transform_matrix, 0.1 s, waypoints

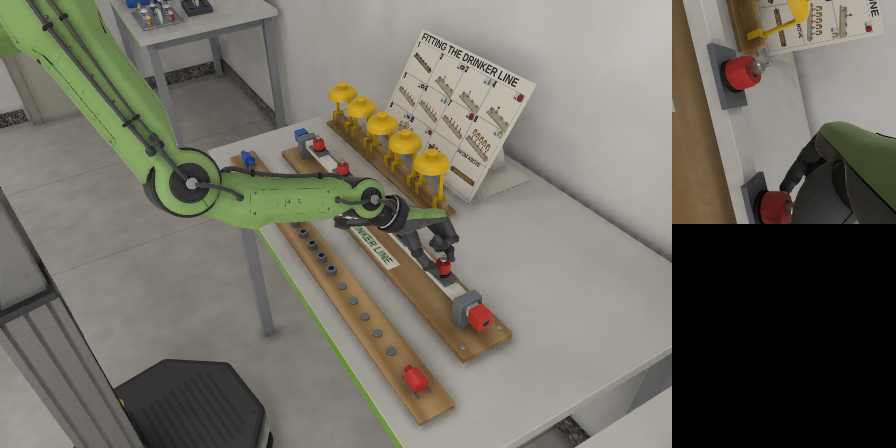R 514 -474 99, 11 -59 -80, 98 18 -1, 19, tips 15 23 124, 15 71 125, 6 43 74, -10 40 66. Base. Camera -48 -939 786, 45 63 -63, 78 -62 -7
matrix: -0.151 0.983 0.106 0.514 0.790 0.184 -0.585 -0.474 -0.595 -0.005 -0.804 0.099; gripper: 0.019; thumb: 0.015 0.023 0.124; index: 0.015 0.071 0.125; middle: 0.006 0.043 0.074; ring: -0.010 0.040 0.066
base: 0.000 0.000 0.000

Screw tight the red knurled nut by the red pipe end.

matrix: -0.141 0.985 0.098 0.514 0.797 0.172 -0.579 -0.474 -0.587 -0.003 -0.810 0.099; gripper: 0.009; thumb: 0.015 0.031 0.124; index: 0.015 0.064 0.125; ring: -0.010 0.040 0.065
